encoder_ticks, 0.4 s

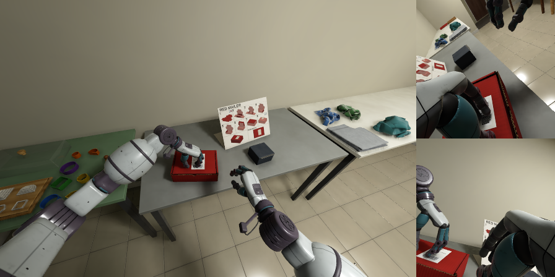R joints -2 41 -25 137 149 37 -105, 501 -122 958, 63 34 -70, 75 -5 66, 16, tips 21 40 153, 30 75 155, 6 76 155. L joints 51 36 -44 101 69 -74 -34, 634 88 885, -1 6 -100, -23 97 6, 30, tips 21 -33 153, 29 -83 155, 6 -84 154. Torso joints 535. Base. Head 0 42. Camera 154 -1 1519, 74 0 -67, 0 -100 0
2026,2512,1761,3612,3740,2467,855,16,21,40,153,30,75,155,6,76,155,2628,2454,1544,3192,2832,1203,1657,30,21,-33,153,29,-83,155,6,-84,154,535,0,0,2048,2047,2527

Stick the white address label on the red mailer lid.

2028,2512,1760,3612,3741,2469,854,16,21,40,154,30,75,155,6,76,155,2624,2468,1549,3190,2839,1202,1643,30,21,-33,153,29,-81,155,6,-83,155,535,0,0,2048,2047,2527
